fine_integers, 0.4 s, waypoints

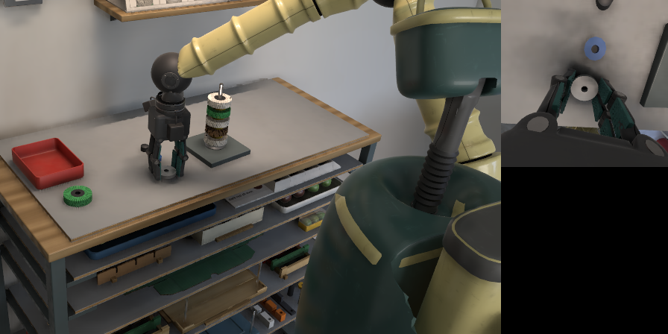R 596 221 32, 0 0 -100, 0 -100 0, 42. Camera -475 658 756, 73 -45 -52, -46 -88 12
59565,22120,3161,-31416,7,6,4180

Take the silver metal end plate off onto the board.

59636,22081,3038,-31431,-52,21,3236
